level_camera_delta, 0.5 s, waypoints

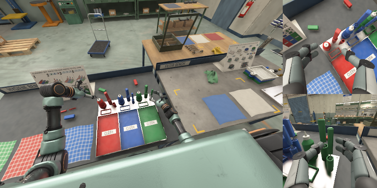R 98 668 490, -53 7 85, 85 -3 53, 30, tips 0 -24 146, 12 23 147, -12 23 147. L -358 541 384, 21 85 49, 92 0 -39, 61, tips 0 40 145, 12 -38 146, -12 -39 146. Base. Head -12 54. Camera 791, 0 81 59, 100 0 0

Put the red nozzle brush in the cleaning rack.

R509495485500500500501t500500500i500500500m500500500 L500500500500499499501t500500500i500500500m500500500
